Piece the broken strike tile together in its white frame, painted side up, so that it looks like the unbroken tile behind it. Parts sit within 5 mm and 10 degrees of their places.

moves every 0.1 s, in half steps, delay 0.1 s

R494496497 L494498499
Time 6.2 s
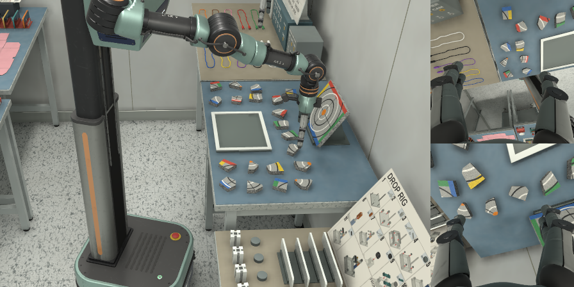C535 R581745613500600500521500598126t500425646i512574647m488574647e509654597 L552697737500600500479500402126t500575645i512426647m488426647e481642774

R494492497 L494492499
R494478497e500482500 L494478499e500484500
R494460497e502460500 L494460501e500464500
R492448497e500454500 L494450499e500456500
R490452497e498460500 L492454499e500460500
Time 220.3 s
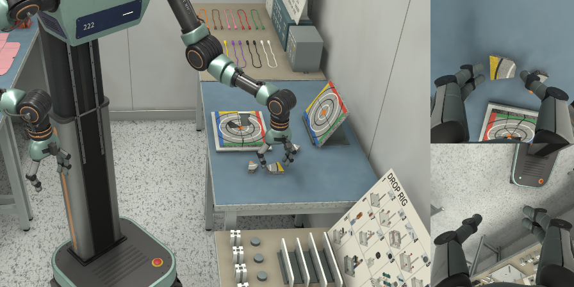C535 R394736531502600502554498584070t500456646i512543647m488543647e316664545 L559769598502600501404502471061t500540645i512462646m488462647e497692645

hold
L498502502
hold
hold
Lt500496500i500504500m500504500
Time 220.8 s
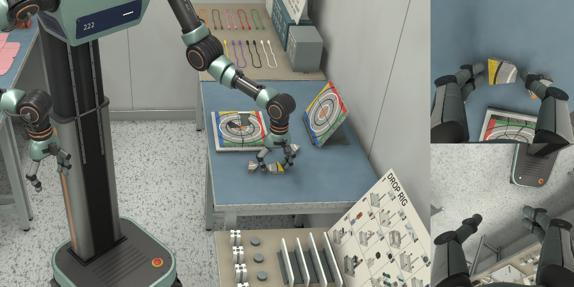C535 R394736531502600502554498584070t500456646i512543647m488543647e316664545 L559771598502600501404502471061t500540645i512462646m488462647e497692644

Lt500488500i500512500m500512500
Lt500488500m500512500
Lt500499500i500501500m500501500
Lt500496499i500503499m500502499
Lt500491498i500506499m500506499
Lt500488497i500508498m500509498
Li500508499
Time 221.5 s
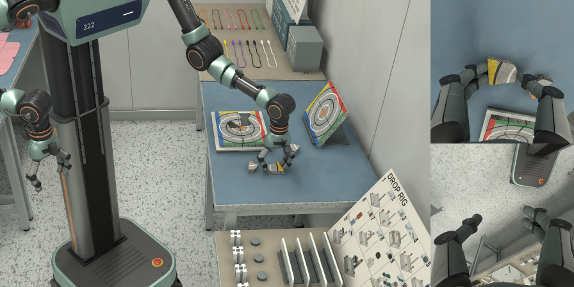C535 R394736531501600502554498584070t500456646i512543647m488543647e316664545 L559771598502600501404502471044t500531645i512470646m488470646e497692644

Lt500489497i500509498m500509498
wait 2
L500476502
L497456506500498500500
L492448529500486500500
L481456562500470500500
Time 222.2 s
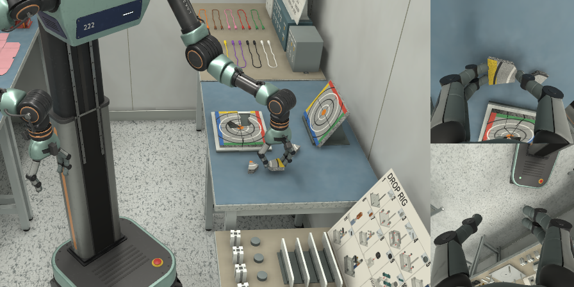C535 R394736531501600502554498584070t500456646i512543647m488543647e316664545 L559766598502600501405502469044t500531645i512470646m488470646e496692646

L469474599500452500500
L461490626500438500500
L457500637500432502500
L457500641500430502500
L458498635498430500500
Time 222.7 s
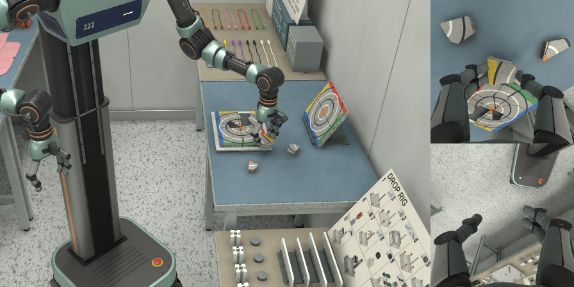C535 R394735531502600502554498584070t500456646i512543647m488543647e316663545 L551762627501600501430502428044t500531645i512470646m488470646e490696673

L457498639500430500500
L455500639500430502500
L458500633500432502500
L462502620500438500500
L467506598500448500500
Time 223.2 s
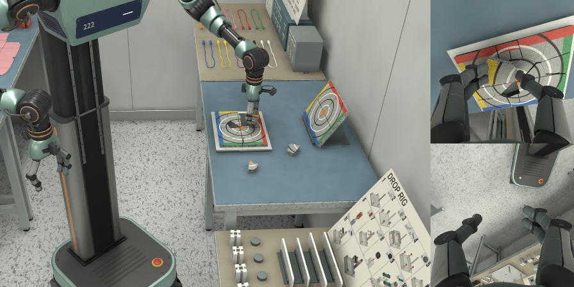C535 R394735531502600502554498584070t500456646i512543647m488543647e316664545 L540762662500600502485502401044t500530645i512470646m488470646e489677712

L478508565500464502500
L488508541500478502500
L493504521
L497500508
L498498502502500500500
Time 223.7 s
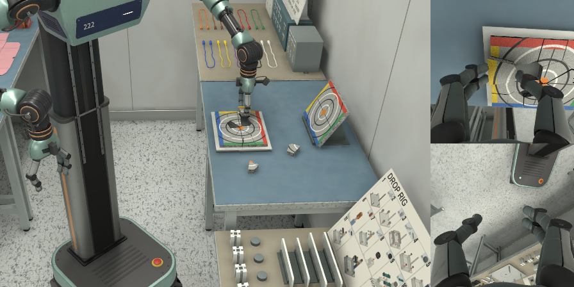C535 R394735531501600502554498584070t500456646i512543647m488543647e316664545 L536764675499600501508501400044t500530645i512470646m488470646e493661723

hold
hold
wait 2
L500498498
hold
hold
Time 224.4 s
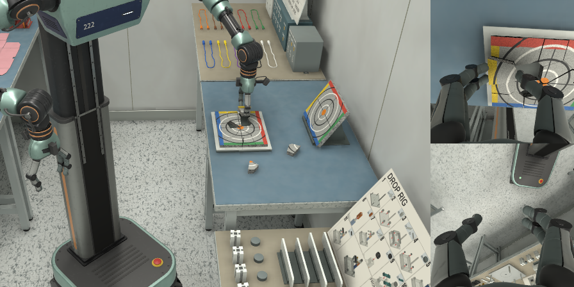C535 R394735531501600502554498584070t500456646i512543647m488543647e316664545 L537764675499600502508502400044t500531645i512470646m488470646e492662723

L498498500
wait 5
L498500500
L496502499
L496502499
L498502500
L498500500
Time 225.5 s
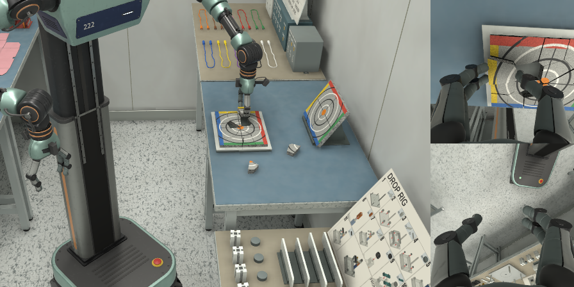C535 R394735531501600502554498584070t500456646i512543647m488543647e316664545 L536764675499600502508502400044t500531645i512470646m488470646e492663723

hold
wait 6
L500500500
L500502500
L498504500
L498504500
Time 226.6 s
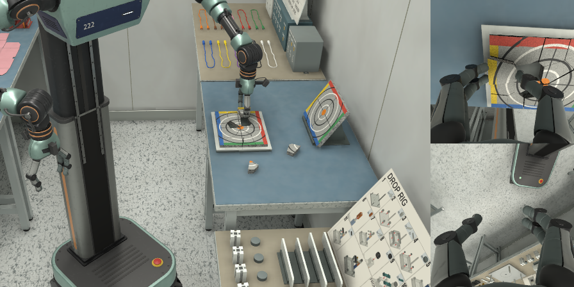C535 R394735531501600502554498584070t500456646i512543647m488543647e316664545 L536765675499600502508502400044t500531645i512470646m488470646e491664723

L500506500
L500510502
L498512502
L498508500
hold
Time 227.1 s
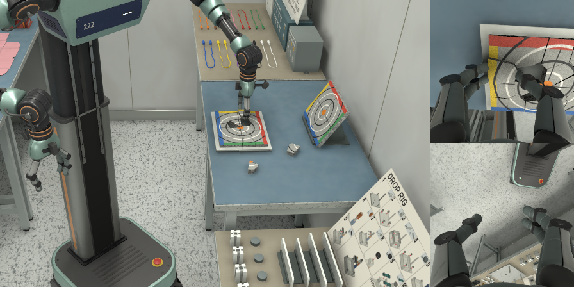C535 R394735531501600502554498584070t500456646i512543647m488543647e316664545 L536768675499600502508502400044t500530645i512470646m488470646e489667721

L500500500
L500502500
hold
L498500500
hold
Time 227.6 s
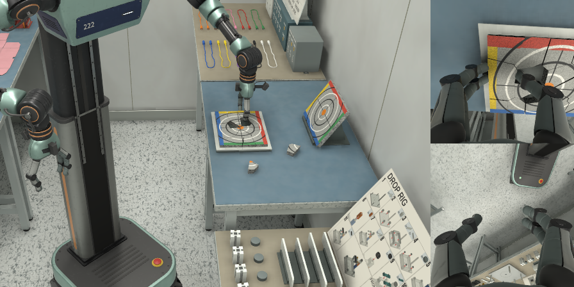C535 R394735531501600502554498584070t500456646i512543647m488543647e316664545 L536769675499600502508502400044t500530645i512470646m488470646e488668721

hold
Lt500495499i500505499m500505499
Lt500499500i500501500m500501500
Lt500501500i500498500m500498500
L500494502t500502500i500497500m500497500
L500484502t500503500i500496500m500496500
L499474496500502498500t500504500i500496500m500496500
L500472476498518500500
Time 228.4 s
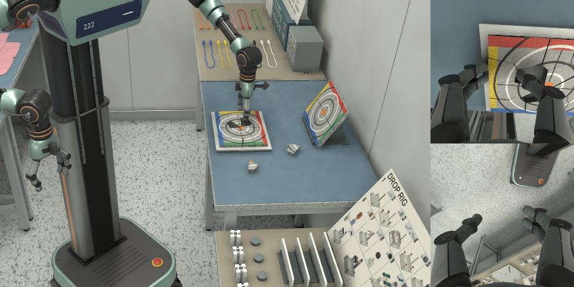C535 R394735531501600502554498584070t500456646i512543647m488543647e316664545 L536768675499600502508502400049t500533645i512467646m488467646e489667721

L501476452500540500500
L506484420500566500500t500502500
L507494398500586500500t500501500m500499500
L509498386500596500500
L507498386500596500500
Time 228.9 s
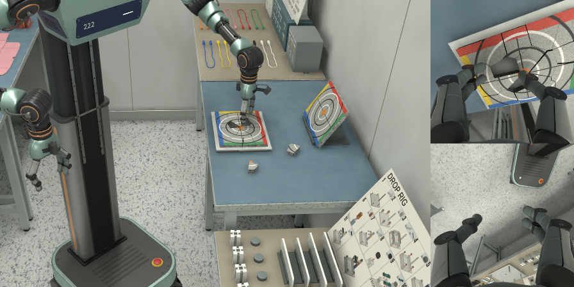C535 R394735532501600501554498584070t500456646i512543647m488543647e316664545 L537763657501600502458502409056t500537645i512464646m488464646e485682709

L507498386500594500500
L507500386500596500500
L509500386500598500500
L509498388500598500500
L509498386498598500500
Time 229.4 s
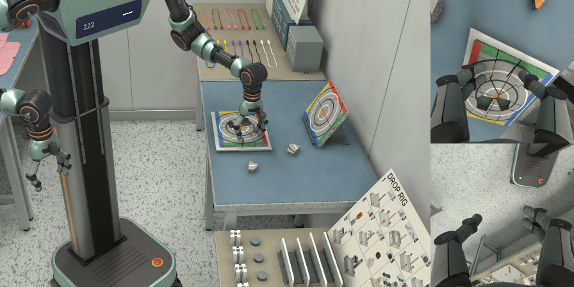C535 R394735531501600502554498584070t500456646i512543647m488543647e316664545 L539763627501600501404501472056t500537645i512464646m488464646e481698678

L509498388498596500500
L507504402500586500500
L504508420500572500500
L502510446498550500500
L502508470498530498500
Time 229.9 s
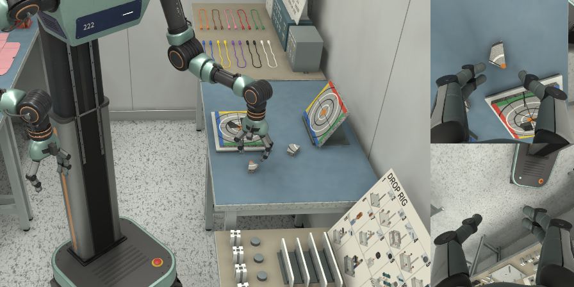C535 R394736531501600502554498584070t500456646i512543647m488543647e316664545 L540764603500600500409501541056t500537645i512464646m488464646e481700657

L502504488498514498500
L500502498
L500500502500500500500
hold
hold
